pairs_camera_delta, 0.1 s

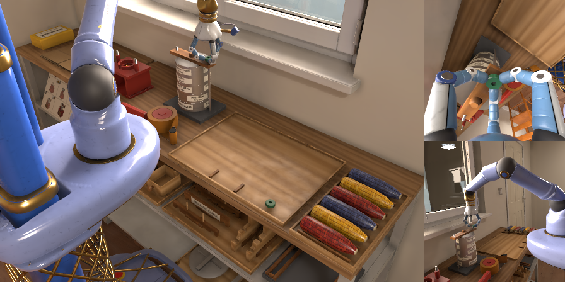R -12 -279 1439, 1 80 61, -65 46 -60, 22, tips 0 -20 131, 17 9 131, -17 8 131. Base. Camera 1591, -2 -81 -59

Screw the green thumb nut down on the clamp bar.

position x=+0 y=+0 z=-1 rotation rx=+0.0 ry=-1.4 rz=-1.0 grip=-14 thumb thumb_x=+0 thumb_y=+1 thumb_z=-1 index index_x=-1 index_y=-1 index_z=+0 middle middle_x=+1 middle_y=+0 middle_z=+0 | base forward=+0 left=+0 turn_left=+0.0
